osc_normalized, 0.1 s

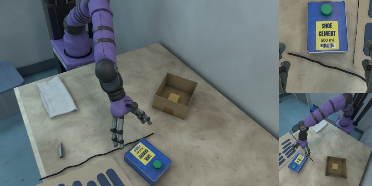R 778 -81 111, 54 13 -83, 23 -97 0, 126, tips 18 -74 146, 18 74 147, -18 74 146, -18 -74 147. Camera 1158 -376 801, -55 44 -71, 56 83 8

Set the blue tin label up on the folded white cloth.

[0.027, 0.008, -0.016, 0.004, -0.004, 0.000, -1.00, 0.000, 0.000, 0.000, 0.000, 0.000, 0.000, 0.000, 0.000, 0.000, 0.000, 0.000, 0.000]
